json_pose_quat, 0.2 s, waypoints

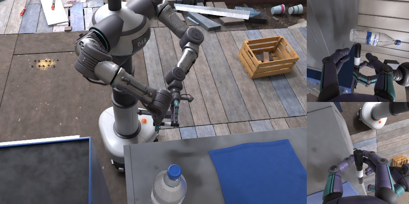R 371 -232 95, -10 14 -99, -58 80 17, 9, tips 0 -9 95, 8 11 96, -8 11 97. L 409 -173 94, 57 -80 -18, 12 -13 98, 28, tips 0 20 96, 8 -20 97, -8 -20 97. Camera 613 -630 872, -32 49 -81, 79 61 5
{"right": {"position": [0.371, -0.232, 0.095], "rotation": [0.026, 0.308, -0.948, -0.080], "gripper": 0.009, "thumb": [0.000, -0.009, 0.095], "index": [0.008, 0.011, 0.096], "middle": [-0.008, 0.011, 0.097]}, "left": {"position": [0.409, -0.173, 0.094], "rotation": [0.613, 0.727, 0.244, 0.189], "gripper": 0.028, "thumb": [0.000, 0.020, 0.096], "index": [0.008, -0.020, 0.097], "middle": [-0.008, -0.020, 0.097]}}

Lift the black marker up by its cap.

{"right": {"gripper": 0.000, "thumb": [0.000, 0.009, 0.084], "index": [0.008, -0.004, 0.089], "middle": [-0.008, -0.004, 0.089]}, "left": {"position": [0.417, -0.185, 0.090], "rotation": [0.617, 0.722, 0.255, 0.181], "gripper": 0.026, "thumb": [0.000, 0.018, 0.096], "index": [0.008, -0.018, 0.097], "middle": [-0.008, -0.018, 0.097]}}
